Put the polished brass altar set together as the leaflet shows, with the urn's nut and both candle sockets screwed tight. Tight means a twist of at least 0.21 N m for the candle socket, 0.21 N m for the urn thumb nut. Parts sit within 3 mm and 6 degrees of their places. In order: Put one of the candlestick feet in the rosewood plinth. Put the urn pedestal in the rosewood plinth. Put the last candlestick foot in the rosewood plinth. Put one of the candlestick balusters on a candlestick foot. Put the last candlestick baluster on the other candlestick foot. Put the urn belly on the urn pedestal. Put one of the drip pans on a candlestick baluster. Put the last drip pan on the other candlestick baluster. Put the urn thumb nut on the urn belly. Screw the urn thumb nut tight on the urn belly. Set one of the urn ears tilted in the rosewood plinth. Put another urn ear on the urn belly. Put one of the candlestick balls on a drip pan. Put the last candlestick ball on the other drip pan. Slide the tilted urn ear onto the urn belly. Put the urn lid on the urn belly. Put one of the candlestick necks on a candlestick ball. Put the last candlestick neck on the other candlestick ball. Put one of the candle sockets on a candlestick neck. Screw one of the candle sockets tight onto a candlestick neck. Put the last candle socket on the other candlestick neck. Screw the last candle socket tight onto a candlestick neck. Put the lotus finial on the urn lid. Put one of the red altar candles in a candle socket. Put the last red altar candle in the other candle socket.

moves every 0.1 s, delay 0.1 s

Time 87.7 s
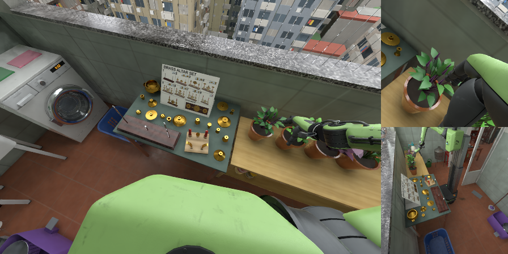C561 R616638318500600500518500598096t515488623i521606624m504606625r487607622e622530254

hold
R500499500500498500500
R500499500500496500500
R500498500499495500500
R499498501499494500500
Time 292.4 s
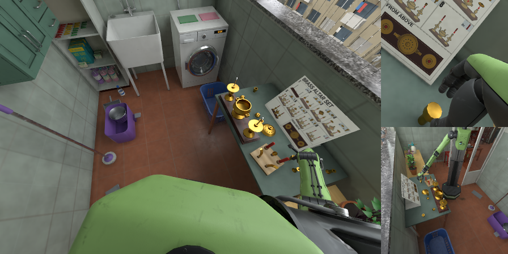C561 R663693303511599505591488540043t515518624i524576626m506576625r490540566e595615239

R500512500500497500500
R500507500
hold
hold
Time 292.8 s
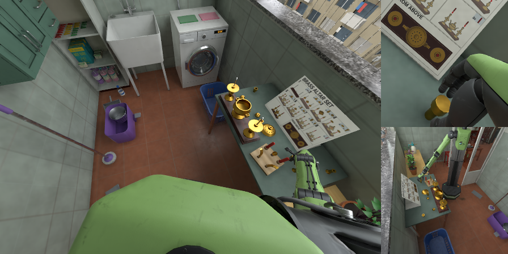C561 R663699303511599505589488544043t515518624i524576626m506576625r490540566e594615243

Rt500504500i500495500m500496500
Rt500505500i500494500m500495500
Ri500494500m500495500
Rt500504500i500494500m500495500
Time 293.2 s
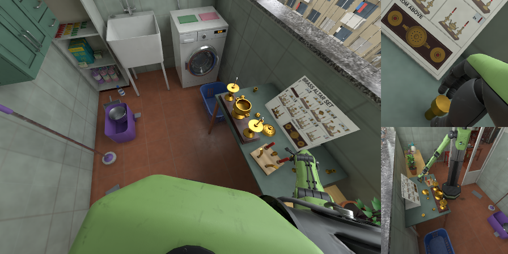C561 R663699303511599506589488544037t515521624i524572626m506573625r490540566e594615244

Rt500504500i500494500m500495500
Ri500494500m500495500
Rt500504500i500494500m500495500
Rt500499500i500499500m500495500
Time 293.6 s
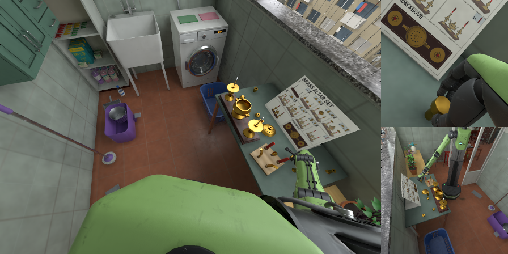C561 R663699303511599506589488544026t515525624i524566626m506567625r490540566e594615244

Rm500495500
Rt500507499i499494499m500498499
Rt501520495i498489497m499494497r500500497
Rt502521495
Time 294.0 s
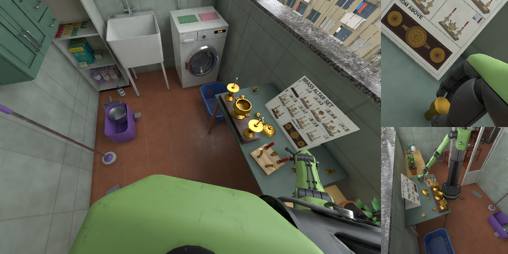C561 R663698303511599506589488544025t515523624i524564626m506563626r490540566e594615244

Rt502522493i498489496m500492496r500500497
Rt503523493i498487496m500491496r500500497
R500496500i498487495
R500491500500502500500i498486495r500500497
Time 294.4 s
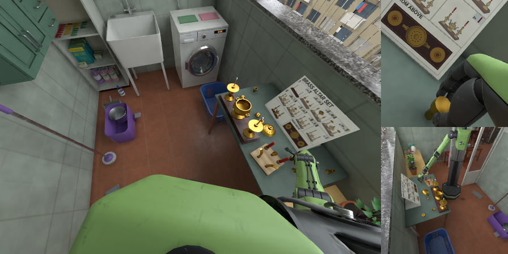C561 R663699303511599505589488544022t515527624i524564626m506564625r490540563e594615244

R500485500500504500500t503524492m500490496r500500497
R499481500500505500500
R499479501500505500500t503526491i497485495m499489496r500501497
R499481500500505500500t503529489i497484494m499488494
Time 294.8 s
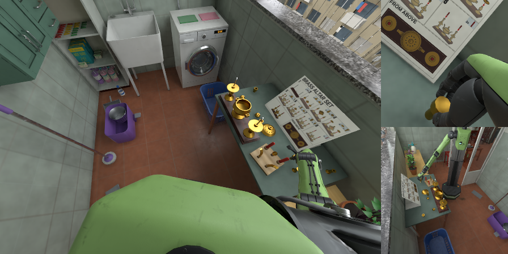C561 R663693303511599505591488540022t515527624i524563626m507563625r490541559e595615239

R500489500t503530489i497483494
R500496500500501500500r500501499
Rm500488495
hold
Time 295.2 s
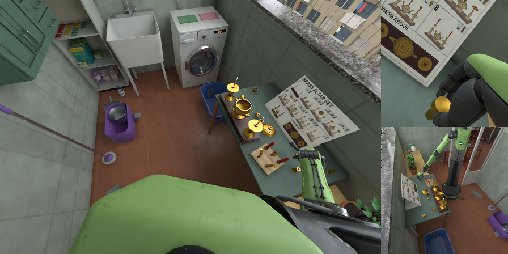C561 R663688303512599504593488535021t515527624i524563626m506563624r490542557e596614236

hold
R503496500500502500500
R507493500500505500500
R511490500500506500500
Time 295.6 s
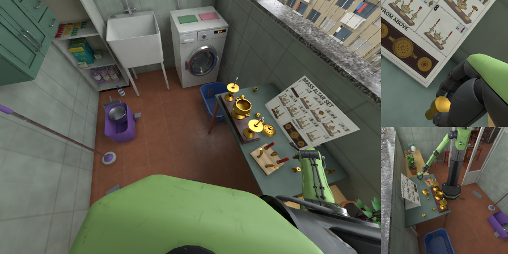C561 R663688303512599504593488534021t515527624i524563626m506563625r490542556e596614236

R511489500500506500500
R507492500500504500500
hold
R500499500
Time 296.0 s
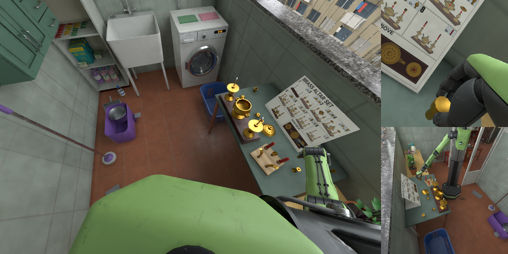C561 R667684303512599503596488527021t515527624i524563626m506563625r490542556e598612238

hold
hold
B507500505
B520500514
Rt505530489r500501499 B535501525
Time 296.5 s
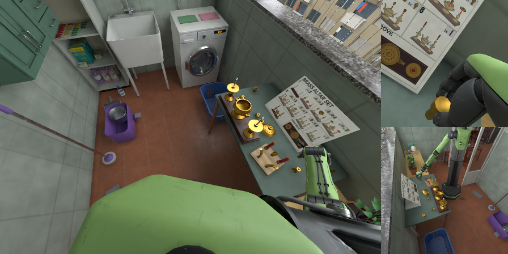C561 R668684304512599504596488527021t515527624i524563626m506563625r490542556e598612239

R500501506 B547501534
R499501506 B556502540
B561503544
B562503546
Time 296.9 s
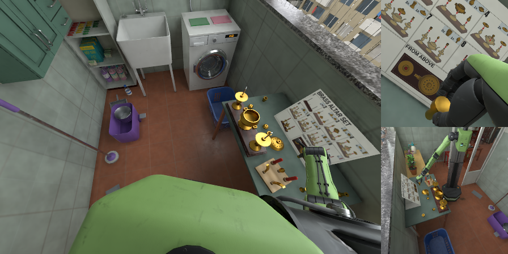C561 R667684303512599504596488527021t515527624i524563626m506563625r490543555e597612238

B561503542
R499499500 B555502538
B546502532
B535501524
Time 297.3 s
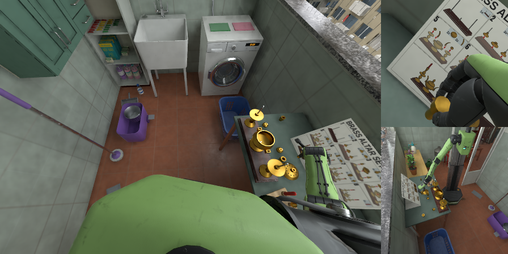C562 R667684303512599503596488527021t515527624i524563626m506563625r490543555e598612238

B521501514
R500498495 B508500507
B500500516
R500498497 B499500533
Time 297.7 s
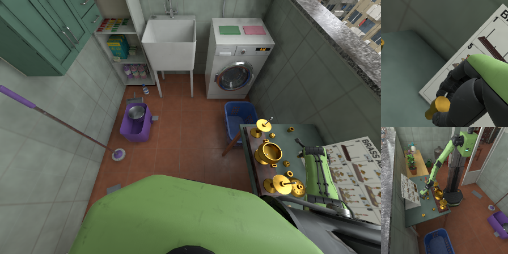C562 R667684303512599503596488527021t515527624i524563626m506563625r490543555e598612237

R498499503 B499500550
B500500554
B500500547
B500500531
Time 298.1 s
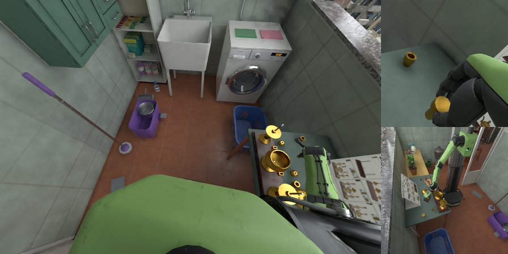C561 R667684304512599504596488527021t515527624i524563626m506563625r490543555e598612238

hold
R501499496
hold
hold
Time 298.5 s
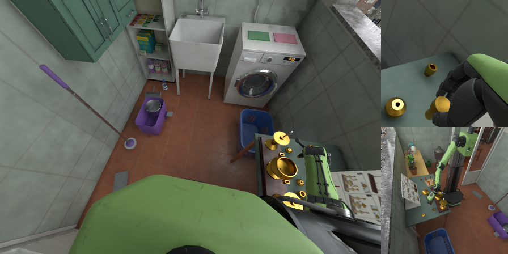C561 R668684303512599503596488527021t515527624i524563626m506563625r490543555e598612239

hold
hold
hold
R499491499500504500500
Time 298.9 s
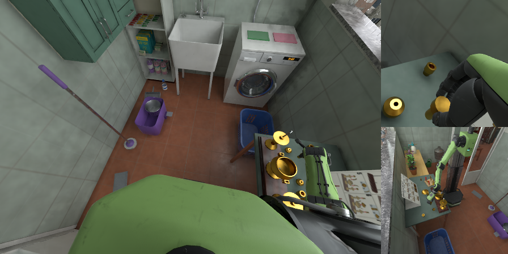C561 R668684303512599503596488527021t515527624i524563626m506563625r490543555e598612238

R497482499500508500500
R492474498500511501500
R486472496500514501500
R479469493500517501500
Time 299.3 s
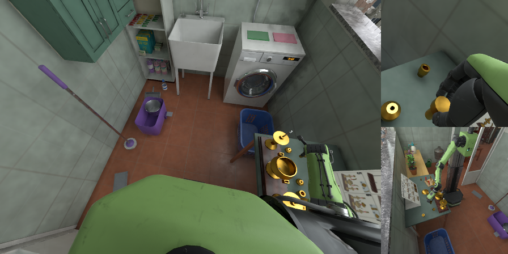C561 R666678303512599502598488517021t515527624i524563626m506563625r490543555e599611236

R472469491500518501500
R468470489500519501500
R465472487501519501500t503530488i497482493m499489496
R462474486501519501500
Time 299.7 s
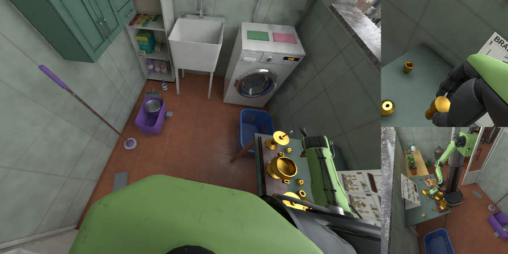C561 R655665299511599500599489492021t515527624i524563626m506563625r490543555e600610230

R460479483501518501500
R458493480500513502500
R459507478499505503500
R469519481499494504500
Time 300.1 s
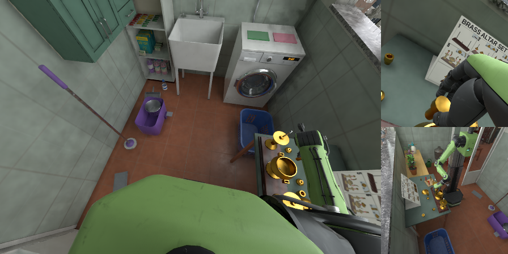C561 R639657292510600500595491469021t515528624i524564626m505564625r490543555e598612226

R480525486500486503500
R489524491501482502500
R493520495501482502500
R496517498500483501500
